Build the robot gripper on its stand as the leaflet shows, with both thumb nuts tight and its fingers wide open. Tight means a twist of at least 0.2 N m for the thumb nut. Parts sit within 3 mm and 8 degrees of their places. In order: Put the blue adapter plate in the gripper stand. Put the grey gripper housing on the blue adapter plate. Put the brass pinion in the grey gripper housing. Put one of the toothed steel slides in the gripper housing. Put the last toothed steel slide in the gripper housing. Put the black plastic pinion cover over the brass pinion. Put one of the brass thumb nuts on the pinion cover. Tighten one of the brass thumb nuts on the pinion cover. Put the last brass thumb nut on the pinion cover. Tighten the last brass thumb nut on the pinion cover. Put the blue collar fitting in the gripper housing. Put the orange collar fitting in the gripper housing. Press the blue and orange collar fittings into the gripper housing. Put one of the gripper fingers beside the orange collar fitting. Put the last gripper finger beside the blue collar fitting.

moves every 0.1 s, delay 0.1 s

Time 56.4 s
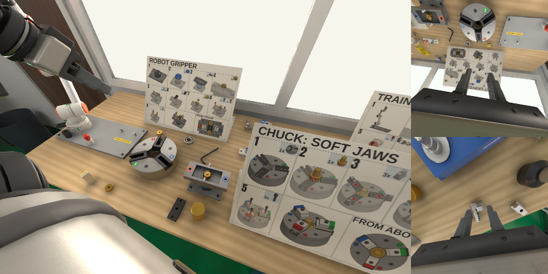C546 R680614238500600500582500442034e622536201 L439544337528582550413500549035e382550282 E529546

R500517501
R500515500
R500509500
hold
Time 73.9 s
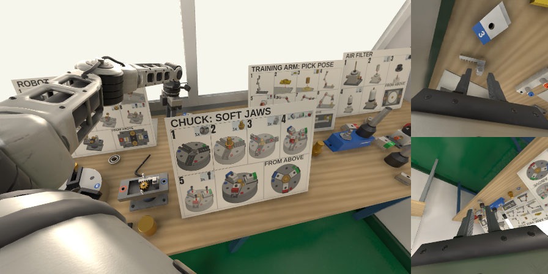C546 R618544238528582550413500549026e594538150 L459616394483598490552500415035e441541336 E529546

L500510500
hold
hold
L500499500500500500464
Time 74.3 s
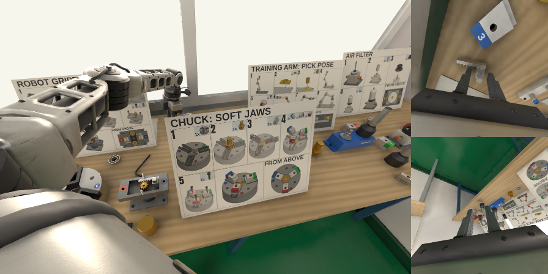C546 R618544238528582550413500549026e594538150 L459620394483598490552500415035e443544336 E529546

hold
L500500500
hold
hold
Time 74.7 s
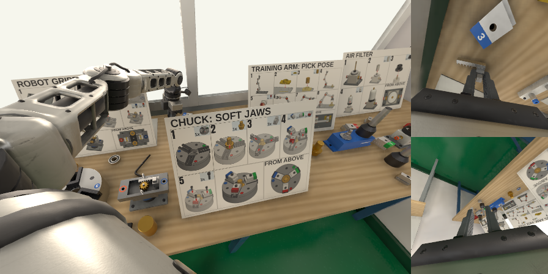C546 R618544238528582550413500549026e594538150 L459620394483598490552500415017e443544336 E529546

hold
L500496500
L500489499500502500500
L503472496500509500500
L507458491500517500500e475471499
L510458486500527500500
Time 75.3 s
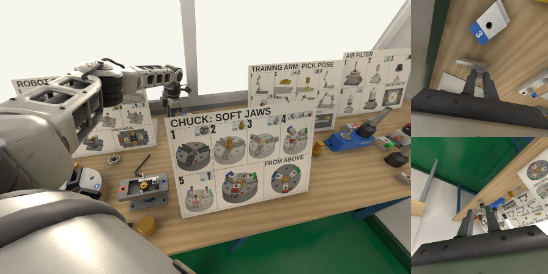C546 R618544238528582549413500549026e594538150 L459614393482598491547500412017e439540336 E529546

L513465482499535500500
L515468482499538500500
L515469482499538500500
L515469482499538500500e484484493
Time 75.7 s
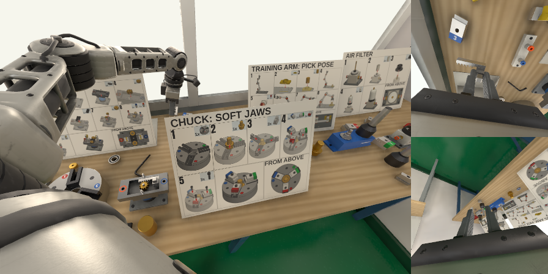C546 R618544238528582550413500549026e594538150 L464597386480598501499500400017e428529334 E529546

L515469481500538500500e485484493
L516469481500538500500e488487494
L516469482499538500500e490489494
L516469482499538500500e490491494
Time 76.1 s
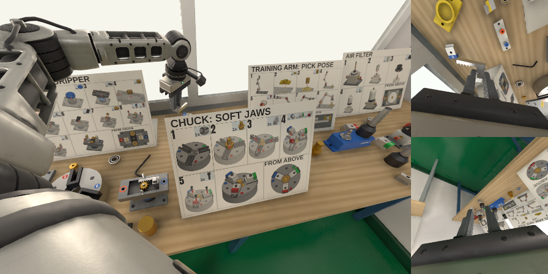C546 R618544238528582550413500549026e594538150 L471584378483598512443501418017e421523331 E529546

L516469481500538500500e492492495
L517469481500538500500e493491495
L517469480499538500500e496490496
L517469480499538500500e496490496
